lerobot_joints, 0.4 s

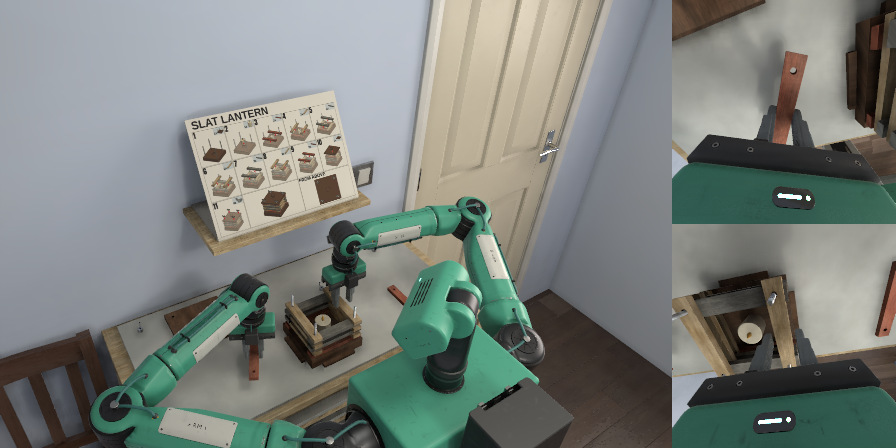R joints 107 28 -89 111 -73 93 -97, 485 -58 127, 0 0 -100, 0 -100 0, 33. L joints 94 51 -82 120 98 -98 43, 484 209 70, 0 0 -100, -45 -89 0, 23. Torso joints 533. Base. Camera -385 572 1139, 67 -46 -58, -54 -84 4
{"right_j1.pos": 106.8, "right_j2.pos": 28.4, "right_j3.pos": -88.7, "right_j4.pos": 110.6, "right_j5.pos": -73.1, "right_j6.pos": 93.4, "right_j7.pos": -97.1, "right_grip.pos": 30, "left_j1.pos": 93.9, "left_j2.pos": 50.5, "left_j3.pos": -82.1, "left_j4.pos": 120.2, "left_j5.pos": 97.6, "left_j6.pos": -98.0, "left_j7.pos": 43.4, "left_grip.pos": 21, "t1.pos": 532.5, "forward.pos": 0.0, "left.pos": 0.0, "turn_left.pos": 0.0}

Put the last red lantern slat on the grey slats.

{"right_j1.pos": 107.4, "right_j2.pos": 34.7, "right_j3.pos": -88.0, "right_j4.pos": 113.6, "right_j5.pos": -72.2, "right_j6.pos": 95.1, "right_j7.pos": -100.0, "right_grip.pos": 33, "left_j1.pos": 104.1, "left_j2.pos": 39.7, "left_j3.pos": -79.9, "left_j4.pos": 112.2, "left_j5.pos": 107.5, "left_j6.pos": -102.5, "left_j7.pos": 23.5, "left_grip.pos": 0, "t1.pos": 531.6, "forward.pos": 0.0, "left.pos": 0.0, "turn_left.pos": 0.0}
